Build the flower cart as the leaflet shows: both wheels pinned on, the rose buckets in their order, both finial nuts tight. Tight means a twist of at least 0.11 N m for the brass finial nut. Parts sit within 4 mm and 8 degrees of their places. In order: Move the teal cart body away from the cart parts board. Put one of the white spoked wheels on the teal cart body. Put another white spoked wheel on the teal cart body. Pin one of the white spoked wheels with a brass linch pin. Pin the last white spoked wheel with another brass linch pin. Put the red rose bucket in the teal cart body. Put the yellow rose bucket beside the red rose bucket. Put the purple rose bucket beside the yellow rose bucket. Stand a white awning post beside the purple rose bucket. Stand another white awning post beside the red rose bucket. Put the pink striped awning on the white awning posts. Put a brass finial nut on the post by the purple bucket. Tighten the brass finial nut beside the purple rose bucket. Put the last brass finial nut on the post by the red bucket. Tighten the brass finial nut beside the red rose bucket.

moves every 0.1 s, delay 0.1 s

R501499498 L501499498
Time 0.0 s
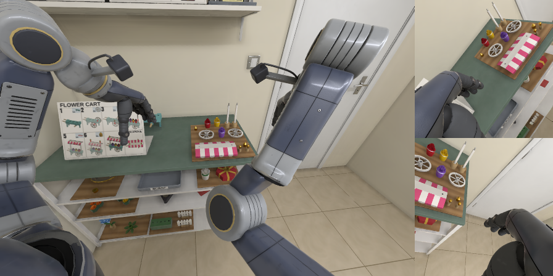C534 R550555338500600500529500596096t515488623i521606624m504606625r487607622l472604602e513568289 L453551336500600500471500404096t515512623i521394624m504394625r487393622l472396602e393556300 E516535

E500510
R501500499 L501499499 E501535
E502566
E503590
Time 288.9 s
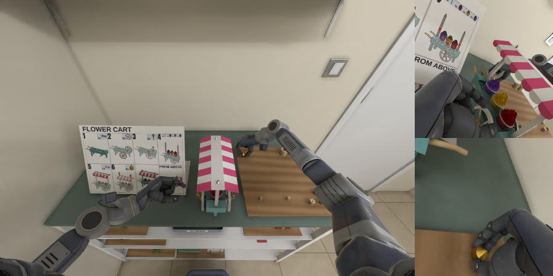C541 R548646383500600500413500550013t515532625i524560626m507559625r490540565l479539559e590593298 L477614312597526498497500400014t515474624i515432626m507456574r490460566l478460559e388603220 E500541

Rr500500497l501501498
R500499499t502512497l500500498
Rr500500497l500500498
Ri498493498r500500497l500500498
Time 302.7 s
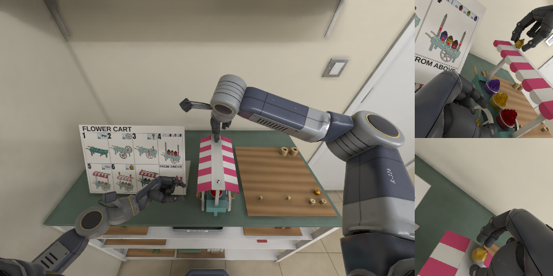C541 R508587354500600500496500600034t515522624i523571626m506571625r490541565l478539559e584552309 L477614312597526498498500400014t515474624i515432626m507456574r490460566l478460559e388603220 E500541

R501500500500469500500
R501500499501469501500
R501500499500469501500
R500499499500469500500e505513497
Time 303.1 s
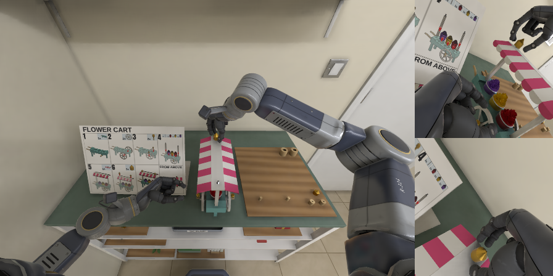C541 R508588355501600500456500590034t515522624i523571626m506571625r490540566l479540559e591560305 L477615312597526498497500400014t515474624i515432626m507456574r490460566l478460559e388604220 E500541

R500499499500468500500
R501500499500468500500
R500500499500469500500
R500500499501469500500
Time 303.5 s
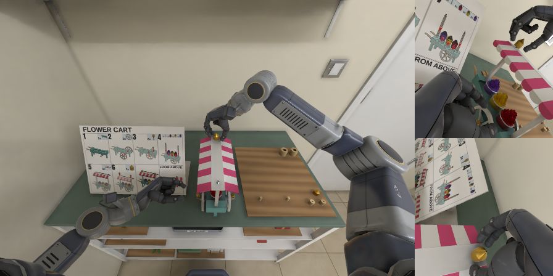C541 R508588354500600500416500554034t515522624i523571626m506571625r490540566l479540559e592566305 L477615312597526498498500400014t515474624i515432626m507456574r490460566l478460559e388604220 E500541

R501500499501468500500e486503508
R501499499500468500500
R500499499500469500500
R500499499500469500500
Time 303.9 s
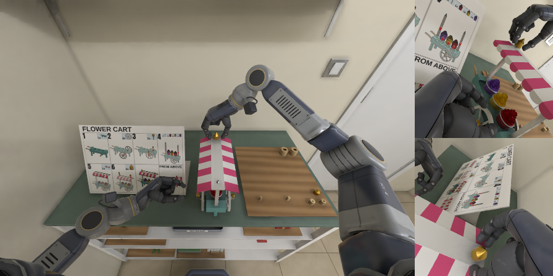C541 R508587354500600500400500509034t515522624i523571626m506571625r490540566l479540559e586568308 L477614312597526498498500400014t515474624i515432626m507456574r490460566l478460559e388603220 E500541

R500500499500469499500
R500499498500469500500e473488510
R501500498500470500500
R501499499501475500500
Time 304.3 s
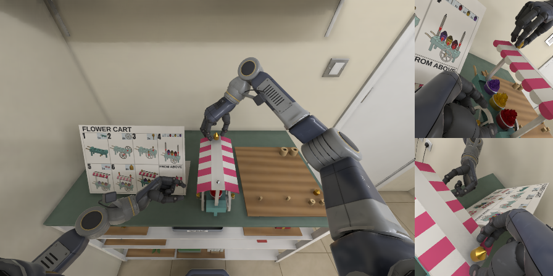C541 R508587354500600500408500462034t515522624i523571626m506571625r490540566l479539559e574565313 L477614312597526498498500400014t515474624i515432626m507456574r490460566l478460559e388603220 E500541

R500500499501482500500
R501500499500491499500
R501501499
R501501499
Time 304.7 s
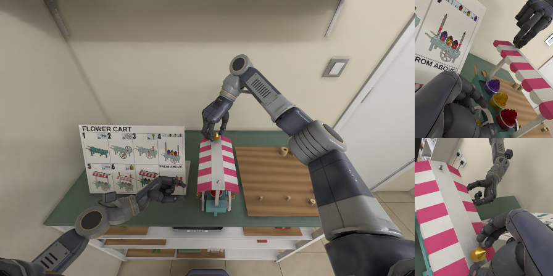C541 R508587354500600500422500438034t515522624i523571626m506571625r490540566l479539559e566561315 L477614312597526498498500400014t515474624i515432626m507456574r490460566l478460559e388603220 E500541

hold
hold
R500499497t500504500i500494499m500496500
R499499497t500505500
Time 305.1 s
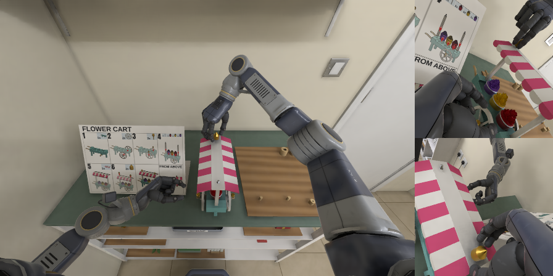C541 R508587354500600500422500438034t515522624i523571626m506571625r490540566l479539559e566561315 L477614312597526498497500400014t515474624i515432626m507456574r490460566l478460559e388603220 E500541

Rt500505500i500494500m500496500
R500499498t500504500i500496500m500496500
Rt500504500i500496500m500496500
Rt500504500i500495500m500496500
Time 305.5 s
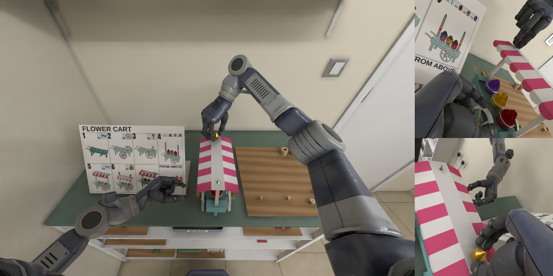C541 R507587354500600500422500438023t515527624i523564625m506566625r490540566l479539559e566562315 L477614312597526498497500400014t515474624i515432626m507456574r490460566l478460559e388603220 E500541

Rt500504500i500496500m500496500
Rt500502500i500495500m500496500
Rt500499500i500501500m500496500
Rm500496500
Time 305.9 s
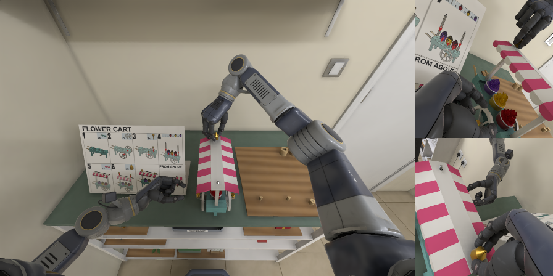C541 R507587354500600500422500438016t515530625i524560626m506561625r490540566l479539559e566562315 L477614312597526498497500400014t515474624i515432626m507456574r490460566l478460559e388603220 E500541

Rm500495500
Rm500495500
Rt500502500i500499500m501500500
Rt500507498i500497499m500500499
Rt501508498r500500497l500500497
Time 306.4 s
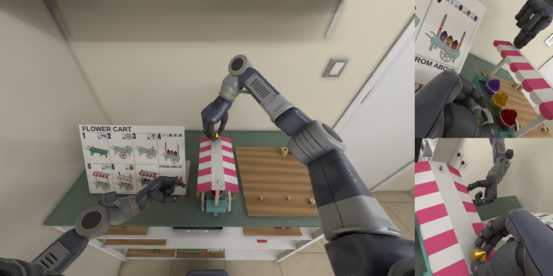C541 R507587354500600500422500438016t515528625i524562626m506556626r490540566l479539559e566562315 L477614312597526498497500400014t515474624i515432626m507456574r490460566l478460559e388603220 E500541

R501500499500503500500i500497499m500497498
R501499499500507500500t500506499i499496499m500496498r500500497
R501499499501511501500t500507499r500500497l500500498
R501499499501514501500t501508498i499496499m500495498l500500498
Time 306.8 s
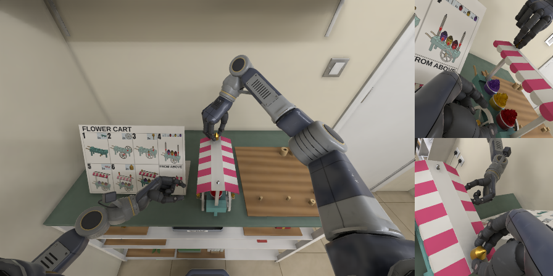C541 R507587354501600500419500442013t515531624i524561625m506558625r490540563l479540557e567562315 L477614312597526498497500400014t515474624i515432626m507456574r490460566l478460559e388603220 E500541

R501499499500515500500r500500497l500501498e515503496
R501499499500515500500t502509498r500501497l501501498
R500499499500515500500l501501498
R500499499500516500500i499496499m499495498r500501498l500501498
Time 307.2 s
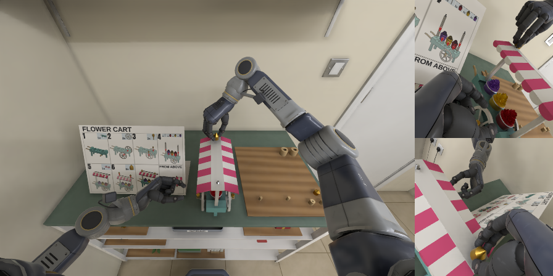C541 R507587354500600500408500461013t515531624i524560625m507557625r490540559l479540554e574565313 L477614312597526498497500400014t515474624i515432626m507456574r490460566l478460559e388603220 E500541

R500499499500516500500r500501498l500500498
R501499499500515501500l500500498
R501500499501515501500t502510497i500495498l500501499e514503494
R500500499501515500500r499501499
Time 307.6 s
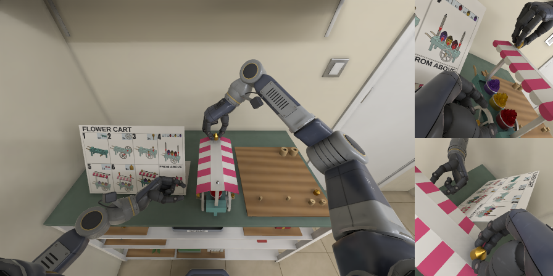C541 R507587354500600500401500484012t515531624i523560625m506557625r490541557l479541552e580567311 L477614312597526498497500400014t515474624i515432626m507456574r490460566l478460559e388603220 E500541

R500500499500515500500
R501499498500515500500r500501499
R501499499500516500500t502510497m500495498
R501499499500516500500e510498495
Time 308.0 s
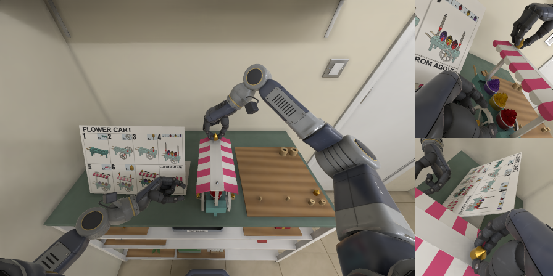C541 R507588354500600500400500508012t515531624i524560625m506557625r490542556l478542551e585568309 L477614312597526498497500400014t515474624i515432626m507456574r490460566l478460559e388604220 E500541

R501499499500515500500t502511497
R501499499500515500500
R500499499500515500500m499494498
R500499499501515500500e508495496
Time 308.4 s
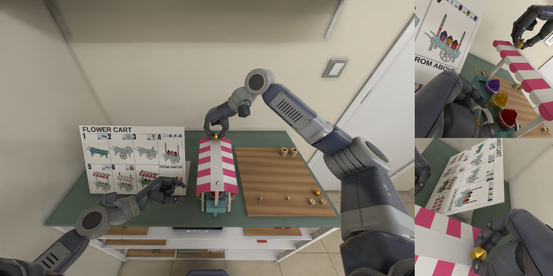C541 R507588354500600500405500531012t515531624i524560625m506557625r490543556l478542551e589568307 L477614312597526498497500400014t515474624i515432626m507456574r490460566l478460559e388604220 E500541

R500499499501515500500
R500500499500515500500
R500500499500515501500
R501499499500516500500
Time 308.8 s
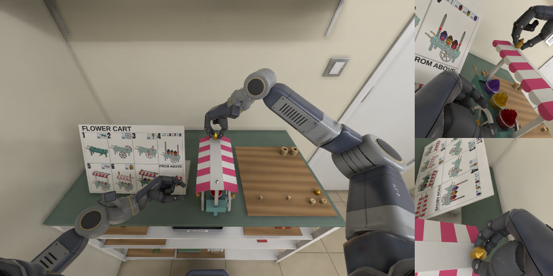C541 R507587355500600500415500552012t515531624i524560625m506556625r490543556l478542551e591564305 L477613312597526498497500400014t515474624i515432626m507456574r490460566l478460559e388603220 E500541

R501499499500516500500
R500500499500515500500e501490500
R500500499500515500500
R501499499500515500500
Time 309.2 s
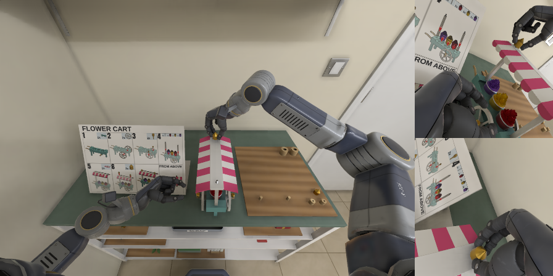C541 R507587355500600500430500571012t515531624i524560625m506556625r490543556l478542551e593562305 L477614312597526498497500400014t515474624i515432626m507456574r490460566l478460559e388603220 E500541

R501499499500515500500
R500500499500515500500
R500499499500516500500
R500499499500516500500
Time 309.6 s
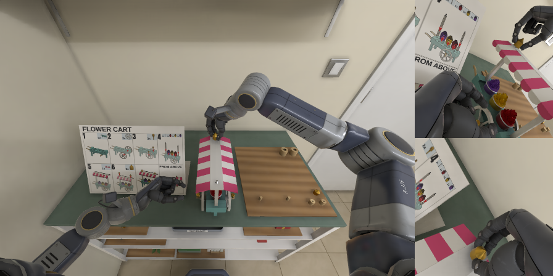C541 R507588355500600500448500585012t515531624i524560625m506556625r490543556l478542551e592559305 L477614312597526498498500400014t515474624i515432626m507456574r490460566l478460559e388603220 E500541

R500499499500515500500e494489503
R501499499500515499500
R501499499500515500500
R501499499501515500500
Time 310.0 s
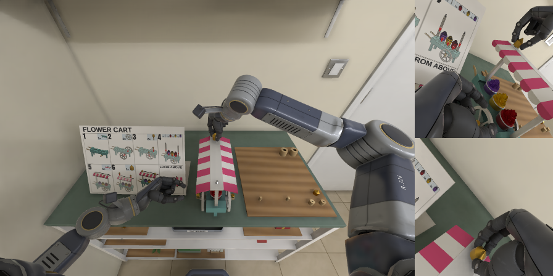C541 R507588355500600500470500595012t515531624i524560625m506556625r490543556l478542551e589555306 L477615312597526498497500400014t515474624i515432626m507456574r490460566l478460559e388604220 E500541

R500499499500515500500
R500499499500516500500
R500499499500516500500e488491504
R501499499500515500500
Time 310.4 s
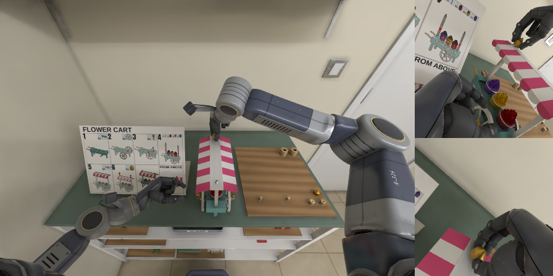C541 R507588355500600500493500600012t515531624i524560625m506556625r490543556l478542551e584553308 L477615312597526498498500400014t515474624i515432626m507456574r490460566l478460559e388604220 E500541

R501499499500512499500t503511497i498494498
R501499499500508499500
R501499499500504500500
hold
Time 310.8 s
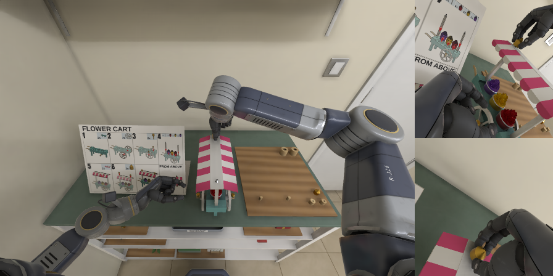C541 R508587355501600500512500599012t516531624i524560625m506556625r490543556l478542551e580549310 L477614312597526498497500400014t515474624i515432626m507456574r490460566l478460559e388603220 E500541

hold
Rt501509498i499496499m500497498
Rt500503500i500499500m500499500
Rt500499500i500501500m500501500
Rt500498500i500502500m500502500
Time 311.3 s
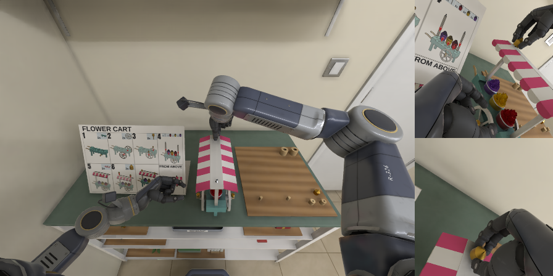C541 R508587355500600500513500599012t516531624i523561625m506556625r490543556l478542551e580549310 L477614312597526498497500400014t515474624i515432626m507456574r490460566l478460559e388603220 E500541

Rt500497500i500503500m500503500
Rt500496500i500504500m500504500
Rt500493500i500508500m500513500r500500503l501498502
Rt500495500r500499504l500499503
